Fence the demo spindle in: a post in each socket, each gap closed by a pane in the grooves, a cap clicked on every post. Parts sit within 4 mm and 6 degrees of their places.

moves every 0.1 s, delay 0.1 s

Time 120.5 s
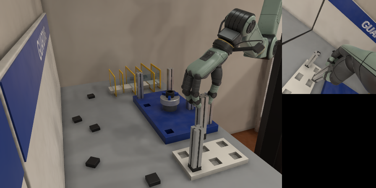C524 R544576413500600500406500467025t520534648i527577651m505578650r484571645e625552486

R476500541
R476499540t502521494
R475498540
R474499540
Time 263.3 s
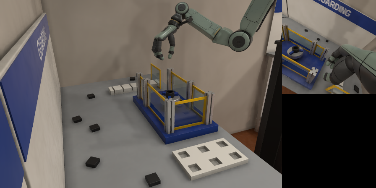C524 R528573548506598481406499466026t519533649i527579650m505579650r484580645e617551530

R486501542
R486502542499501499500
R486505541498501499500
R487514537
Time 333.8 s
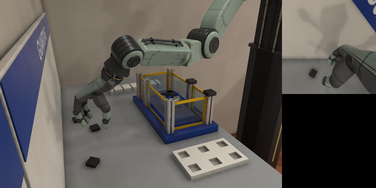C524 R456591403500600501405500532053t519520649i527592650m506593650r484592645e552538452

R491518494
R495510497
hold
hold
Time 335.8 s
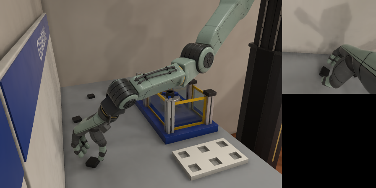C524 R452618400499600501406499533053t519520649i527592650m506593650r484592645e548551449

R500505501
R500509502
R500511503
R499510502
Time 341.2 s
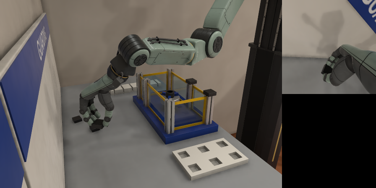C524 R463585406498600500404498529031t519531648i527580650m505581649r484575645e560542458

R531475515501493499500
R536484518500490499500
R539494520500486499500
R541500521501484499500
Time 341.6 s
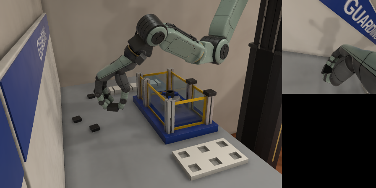C524 R477576413498600500401498516031t519531648i527580650m505581649r484575645e571552468

R543501521501483499500
R544501521501482499500
R545501522501482499500
R545501522500483499500
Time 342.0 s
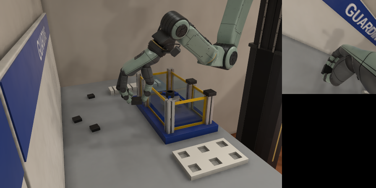C524 R497576422498600500401498490031t519531648i527580650m505581649r484575645e587561482

R544502523500483499500
R540506522500487499500t501524493m501492498
R537511519500493499500
R529512514
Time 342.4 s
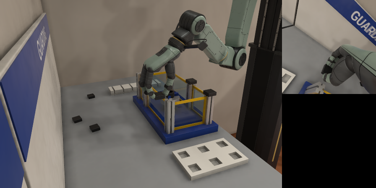C524 R515578432498600499405498469031t519531648i527580650m505581650r484575645e603564495

R519510510
R510507506
R503503502
hold
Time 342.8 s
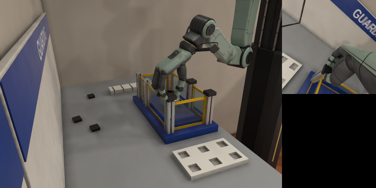C524 R523581436498600500405498468031t518531648i527580650m506582650r484575645e608565500

hold
hold
hold
R500501500502500501500
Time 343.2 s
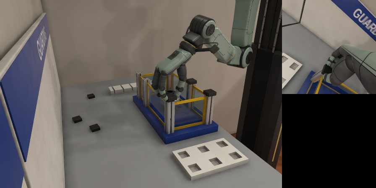C524 R523581436498600500405498468031t518531648i527580650m506582650r484575645e608565500

R499502499503500502500
R500502499503501502500t503524493
R500502499503501501500
hold
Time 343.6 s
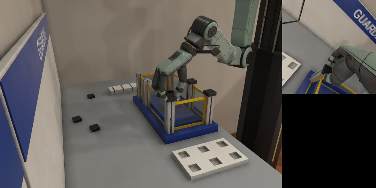C524 R522582436496600504405498469031t518531648i527580650m506582650r484575645e607565500

R500501500501500501500
hold
R500501500
R500501500
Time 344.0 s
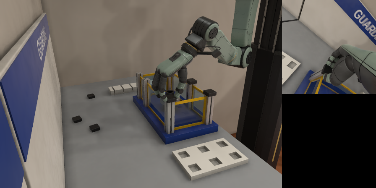C524 R522583436495600505405497469031t519531648i527580650m506582650r484575645e608565500

R500502499
R500502499
hold
R500501500
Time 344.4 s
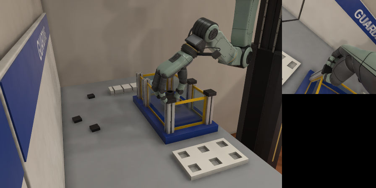C524 R522583436495600505405497469031t519531648i527580650m506582650r484575645e608565500

R500502500
hold
R501501500
R501501500t504524494m500491497
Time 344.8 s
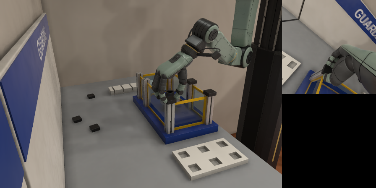C524 R522584436495600505405497469031t519531648i527580650m506582650r484575645e608565500

R500502500
hold
R500502500
R500503500
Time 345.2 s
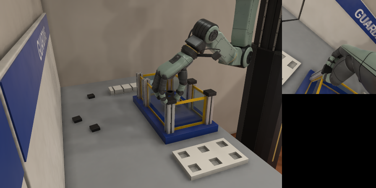C524 R522584435495600505405497469031t520530649i527580650m505581650r484575645e608565500

R500504500
R500504500
R500504500
R500505501
R500500500
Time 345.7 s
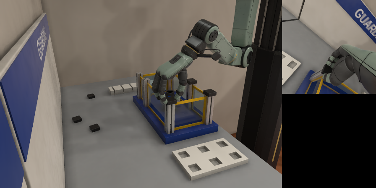C524 R522585436495600505405497469031t519530649i527580650m505581649r484575645e608565500

hold
hold
hold
hold
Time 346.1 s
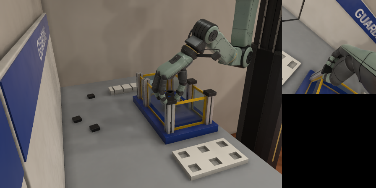C524 R522584435495600505405497469031t520530649i527580650m505581649r484575645e608565500

hold
R500501500
R500502500
R500503500
hold
R500504500
R500504500
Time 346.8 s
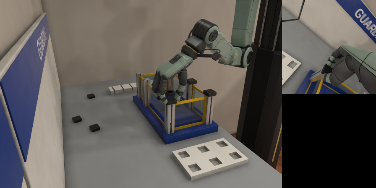C524 R522585436495600505405497469031t519530649i527580650m505581649r484575645e608565500

hold
Rt502525493
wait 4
R500501500
R500502500
R500502500
R500500501
hold
R500499500
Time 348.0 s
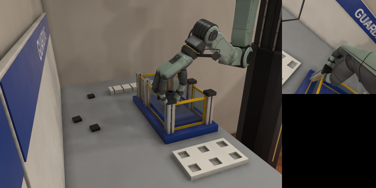C524 R522584436495600505405497469031t519530649i527580650m505581650r484575645e608565500

hold
hold
hold
R500499500
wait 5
R500500500
R500501500
R500502500
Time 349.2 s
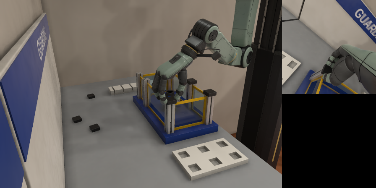C524 R522584436495600505405497469031t519530649i527580650m505581650r484575645e608565500

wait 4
Rt501513497i500492498m500496498
Rt501500500i500499500m500499500
Rt500499500i500501500m500501500r500501500
hold
Rt500500499i500501500m500501500r500502500
Rt500499500i500501500m500501500r500502500
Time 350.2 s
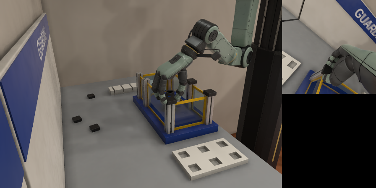C524 R522585436495600505405497469035t519528649i527582650m505582650r484576645e608565500

Rt500495500i500505500m500505500r500506500
Rt500492500i500510500m500509500r500512500
Rr500512500
Rr500510500
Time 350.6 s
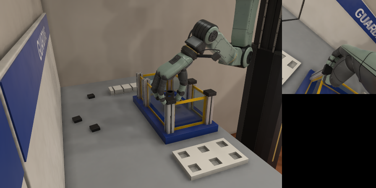C524 R522585436495600505405497469048t519522648i527589650m505589650r484585645e608565500

hold
Rr500503500
hold
hold
R500497500
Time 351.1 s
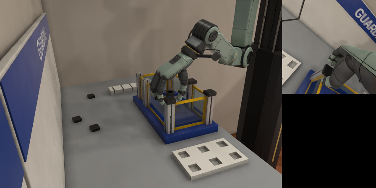C524 R522585436495600505405497469053t519520648i527592650m505592650r484593645e608565500

R500493500
R500487500
R501484500
R500486500
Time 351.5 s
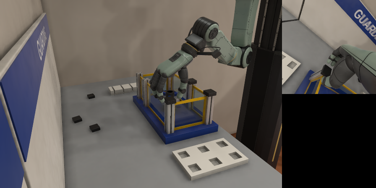C524 R522581436495600505405497469053t519520648i527592650m505592650r484593645e607565499

R499490500
hold
R500499500
hold
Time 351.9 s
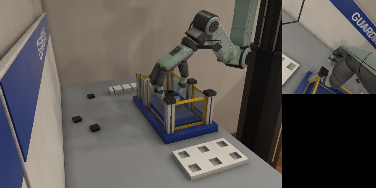C524 R522577436495600505405497469053t519520648i527592650m505592650r484593645e606565498

hold
R493499502
R484497504
R473496507499499499500
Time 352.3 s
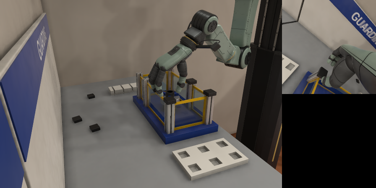C524 R519577437495600505405497469053t519520648i527592650m505592650r484593645e604565496

R463497510499497499500
R456499512499496499500
R453500513499496500500
R453500513499496500500
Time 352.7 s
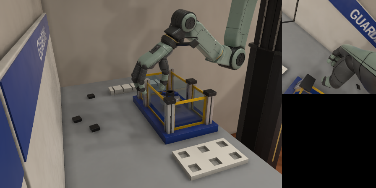C524 R501576441497600503407499463053t519520648i527592650m505592650r484593645e593563491

R454500513499495500500
R454500513499495500500
R453500514499495500500
R452499513499495500500
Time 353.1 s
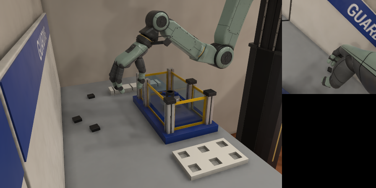C524 R480576447499600502410500456053t519520648i527592650m505592650r484593645e577559489

R452499513499496500500
R454501512499496500500
R458506511499496500500
R467519509499497500500
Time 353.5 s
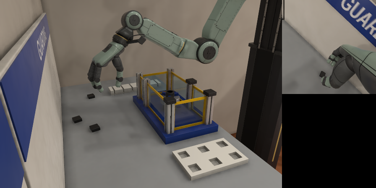C524 R460577453500600500413500450053t519520648i527592650m505592650r484593645e561552489

R476532506
R482541504
R485545503
R486547503
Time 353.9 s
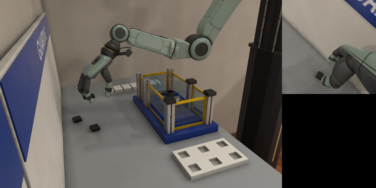C524 R450594455501600500414501449053t519520648i527592650m505592650r484593645e557550491

R486547503
R486544503
R488539503
R491530502
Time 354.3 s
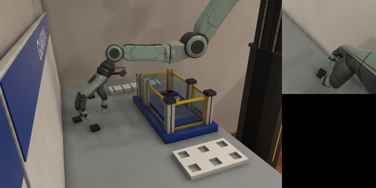C524 R444613457501600500414501449053t519520648i527592650m505592650r484593645e551547491

R495520501
R498510500
hold
hold
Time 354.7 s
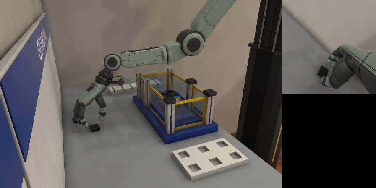C524 R442618457500600500414500449053t519520648i527592650m505592650r484593645e549545491

R501500499
hold
hold
R501504499
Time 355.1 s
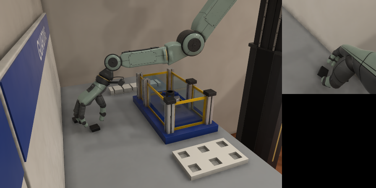C524 R443618457500600500414500449053t519520648i527592650m505592650r484593645e550546491

R502508499
R502510499
R501511498500499500500
R501509498
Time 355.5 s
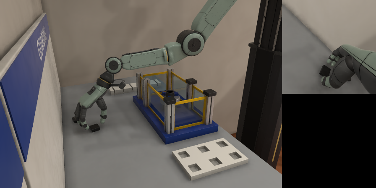C524 R443622456500600500414500449053t519520648i527592650m505592650r484593645e549545490

R501508499
R500506500
R500503500
R500501500
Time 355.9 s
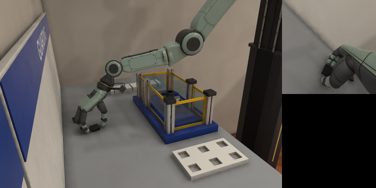C524 R443625456500600500414500448053t519520648i527592650m505592650r484593645e548545490

R500502500
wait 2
Rt500502500i500498500m500498500r500498500
Rt500505500i500495500m500495500r500495500
hold
